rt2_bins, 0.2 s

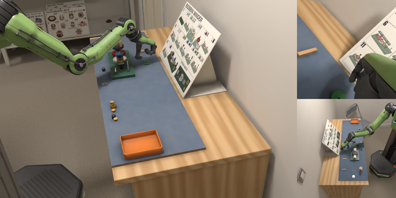R 673 -229 41, -1 0 -100, 98 -20 -1, 29, tips 16 16 109, 16 77 107, 6 44 75, -10 40 66. Base. Camera -336 -1314 780, 57 61 -55, 70 -71 -6

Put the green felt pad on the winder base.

0 128 127 125 128 128 128 168 128 124 129 128 130 129 128 128 128 128 129 128 128 128 128
